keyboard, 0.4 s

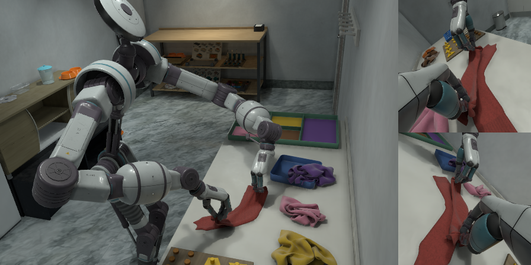R -1 955 1142, 0 100 0, 97 0 25, 0, tips 23 55 150, 29 73 154, 6 67 152. L 194 955 1313, 0 100 -1, 36 0 93, 0, tips 20 -57 150, 29 -70 155, 6 -66 153. Base. Camera 1024, -3 45 89, 100 7 0

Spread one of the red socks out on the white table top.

R> a2 f3 w2 L> a2 f3 w2
